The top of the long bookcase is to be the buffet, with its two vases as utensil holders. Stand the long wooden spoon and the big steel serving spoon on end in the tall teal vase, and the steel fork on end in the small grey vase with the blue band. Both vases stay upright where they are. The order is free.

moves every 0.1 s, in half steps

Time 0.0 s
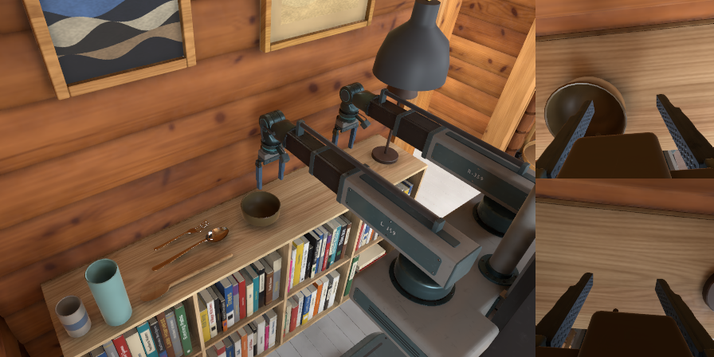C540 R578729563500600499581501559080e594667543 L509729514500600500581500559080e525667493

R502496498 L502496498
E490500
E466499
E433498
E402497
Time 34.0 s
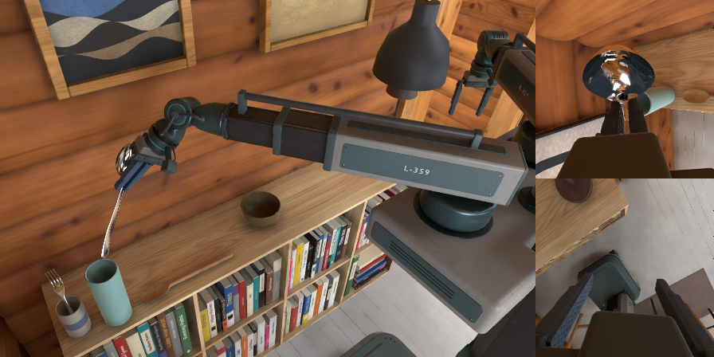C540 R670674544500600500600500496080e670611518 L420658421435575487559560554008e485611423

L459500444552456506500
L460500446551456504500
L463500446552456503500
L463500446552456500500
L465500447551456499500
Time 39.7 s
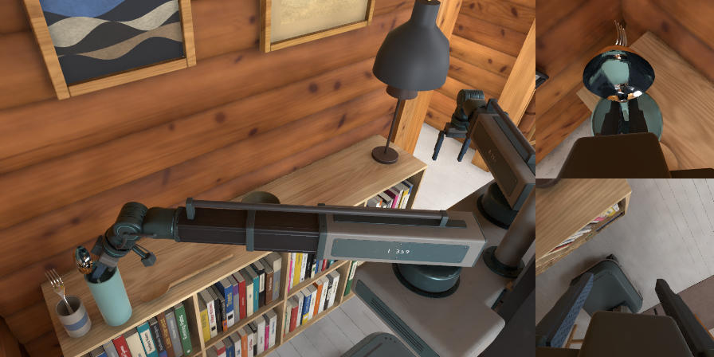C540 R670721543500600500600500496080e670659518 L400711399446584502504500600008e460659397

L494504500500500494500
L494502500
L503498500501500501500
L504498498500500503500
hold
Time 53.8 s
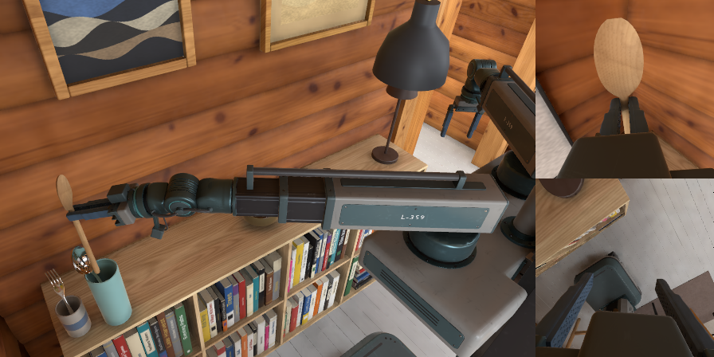C540 R670696543500600500600500496080e670633518 L405651395404528504504500600009e491633393

R501520499e500522500 L501520499e499522501
R501532499e500534500 L501530499e500534500
R501542499e500540500 L501540499e499540501
R500550500e500544500 L501548499e499544501
R500554500e500544500 L503554500e497544503
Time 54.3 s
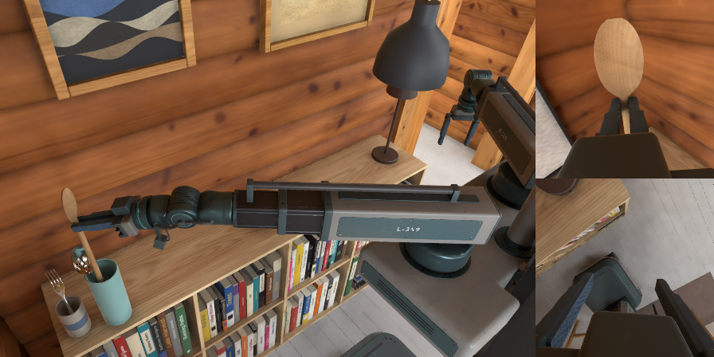C540 R670705543500600500600500496080e670643518 L405660395404528504504500600009e490643393

R501556499e500542500 L503552500e499542501
R503554500e500542500 L500546500e499542501
R503556500e500542500 L501546499e499542501
R501554499e500542500 L501546499e500542500
R501554499e500542500 L501544499e500542500
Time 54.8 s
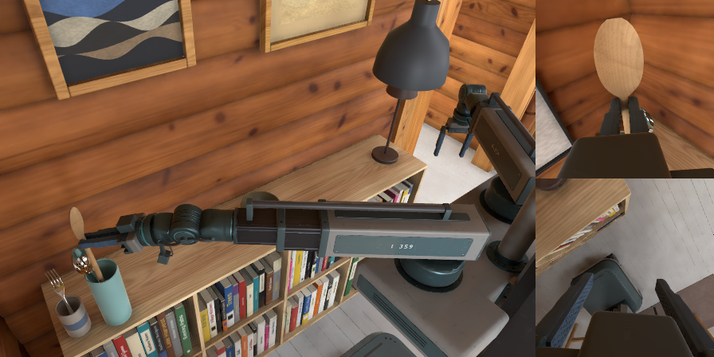C540 R670718543500600500600500496080e670655518 L405674395404529504504500600009e490655393

R500556500e500542500 L501546499e499542501
R500554500e500542500 L503546500e501542501
R501554499e500542500 L503546500e500542503
R501554499e500542500 L501544499e499542501
R503554500e500542500 L501544499e499542501
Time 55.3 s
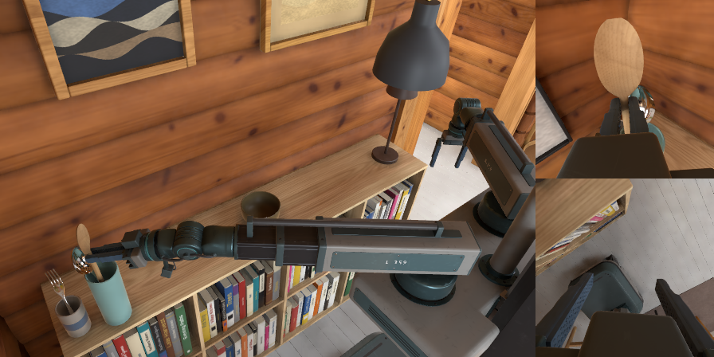C540 R670730543500600500600500496080e670668518 L405686395404529504504500600009e490668393

R501554501e500542500 L501546499e499542501
R500552500e500542500 L500544500e499542501
R501546499e500542500 L500538500e501542501
R501536499e500538500 L503528500e501538501
R501520499e500522500 L503516500e501522501
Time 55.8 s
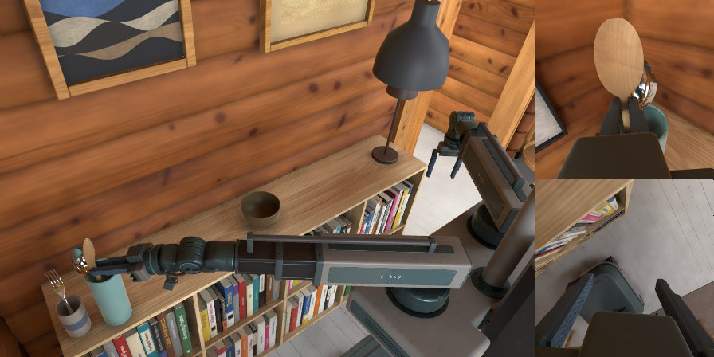C540 R670741543500600500600500496080e670680518 L405697395404528504504500600009e490680393

hold
hold
hold
hold
L501498499500500500500
L499502499499500499500
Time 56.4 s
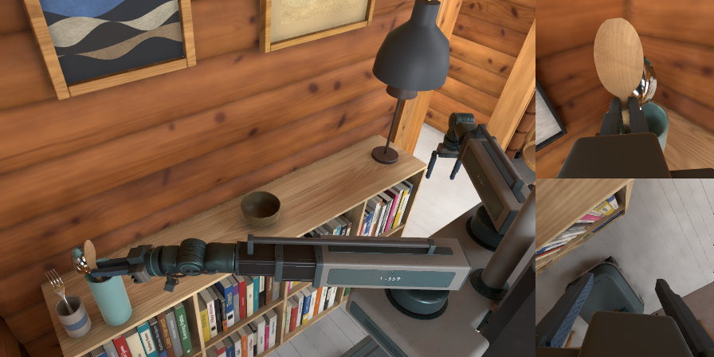C540 R670743543500600500600500496080e670680518 L405698395404528504504500600009e490680393

L496506499498500496500
L494508500500500494500
L494508500
L494508500500500494500
L494508500
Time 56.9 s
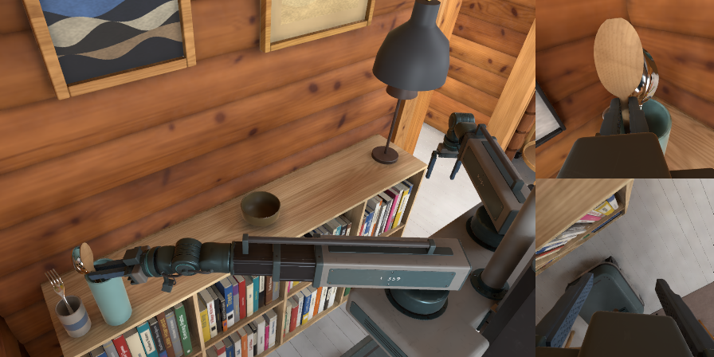C540 R670743543500600500600500496080e670680518 L403701395405532504504500600009e488680393

L494506497500500494500
L496508499
L494506500498500496500
L503498500500500500500
hold
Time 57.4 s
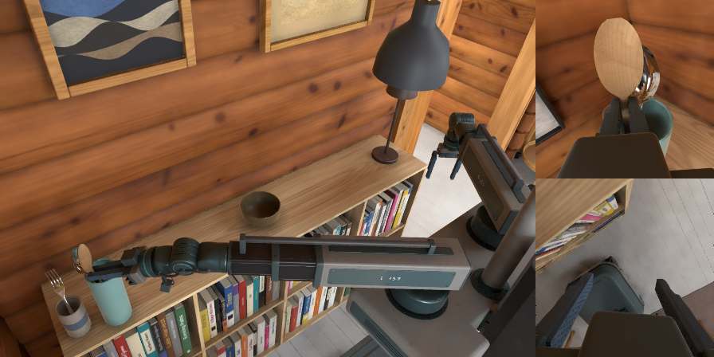C540 R670743543500600500600500496080e670680518 L402702395406534504504500600009e486680393

hold
hold
hold
hold
L501500499500500500514
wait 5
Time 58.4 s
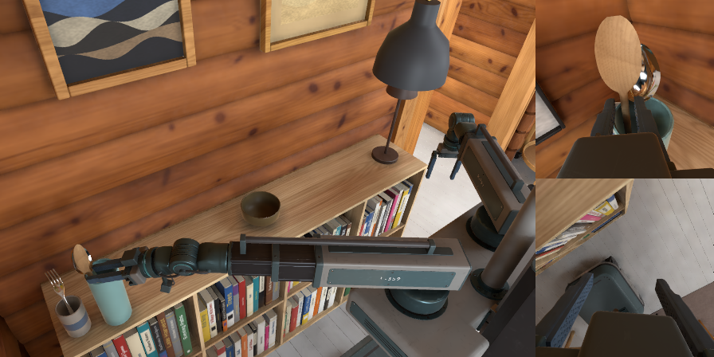C540 R670743543500600500600500496080e670680518 L402702395406534504504500600023e486680393

L514496500
L538490498500500503500
L559486496500500506500
L565488496
L565492496500500503500
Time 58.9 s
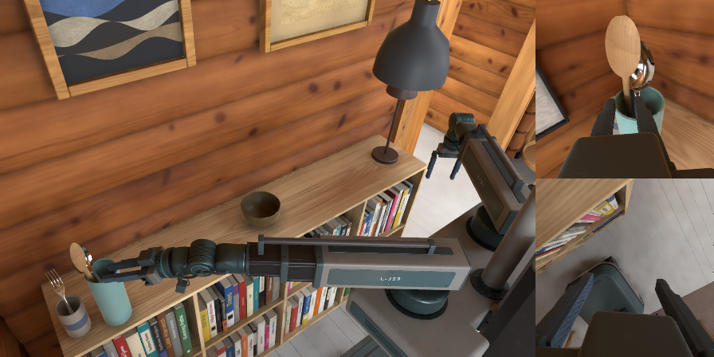C540 R670743543500600500600500496080e670680518 L411700394405532504504500600023e498680392

L565496496
L552496497
L527498498
hold
hold
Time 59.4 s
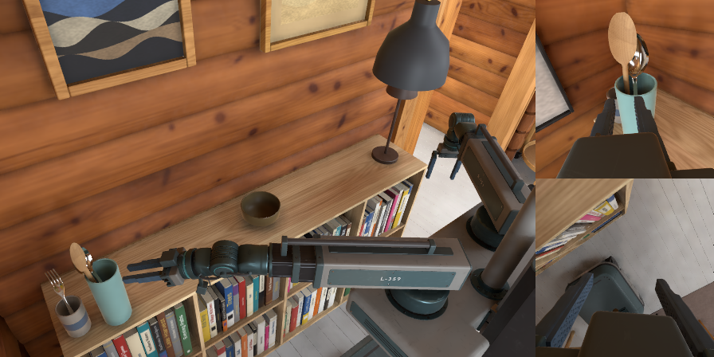C540 R670743543500600500600500496080e670680518 L424700394405531504504500600023e509680392

hold
L511512500500500494540
L525528499500500486540
L541542498501500479540
L552550497499500475540
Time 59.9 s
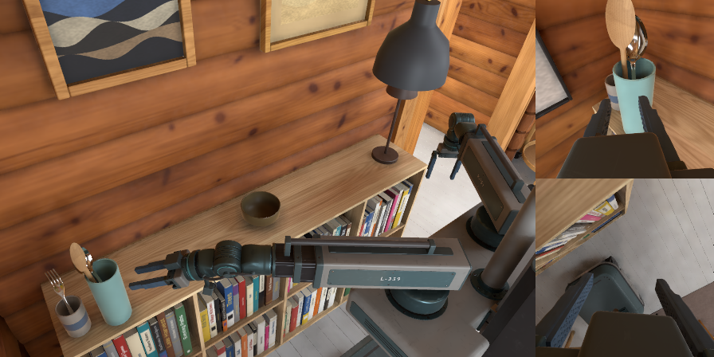C540 R670743543500600500600500496080e670680518 L429706394409540504504499600042e511680392

L556554496499498472528
L561554494498496470500
L563552491498496470500
L562548490499498472500
L551538490499498477500
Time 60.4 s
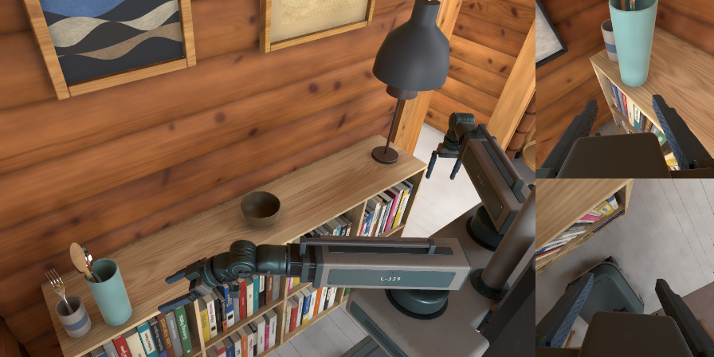C540 R670743543500600500600500496080e670680518 L445720393422563502501499600070e519680392

L537526493498498484500
L518512498500498492500
hold
hold
hold
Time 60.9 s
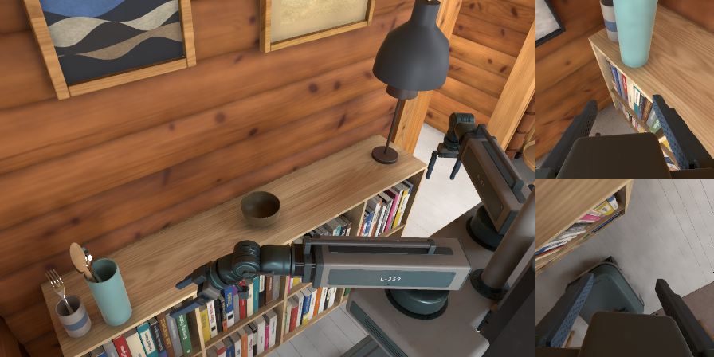C540 R670743543500600500600500496080e670680518 L450724392427569500500499600070e521680392

hold
hold
hold
hold
hold
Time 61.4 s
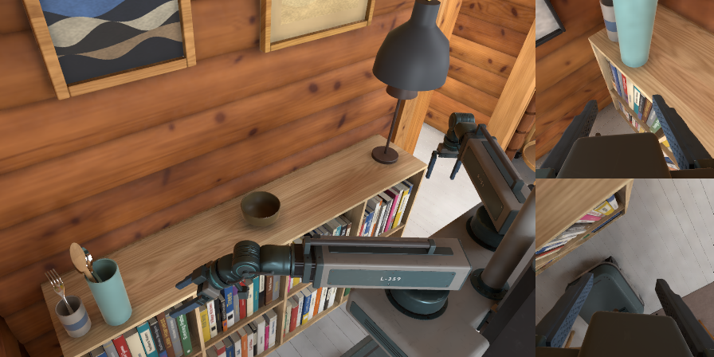C540 R670743543500600500600500496080e670680518 L450724392427569500500499600070e521680392

done
